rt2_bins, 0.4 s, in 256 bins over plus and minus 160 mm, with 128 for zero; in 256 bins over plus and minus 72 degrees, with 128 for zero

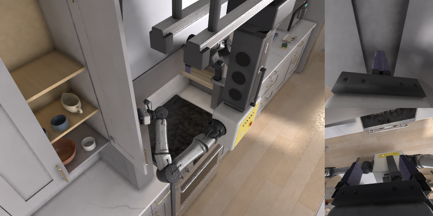R 305 58 951, 0 0 -100, 0 -100 0, 94. L 349 580 896, 53 84 11, 84 -51 -20, 0. Base. Camera -413 1134 1892, 48 -52 -71, -76 -65 -4

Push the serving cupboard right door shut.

0 128 128 128 128 128 128 0 142 187 128 128 128 113 255 128 128 128
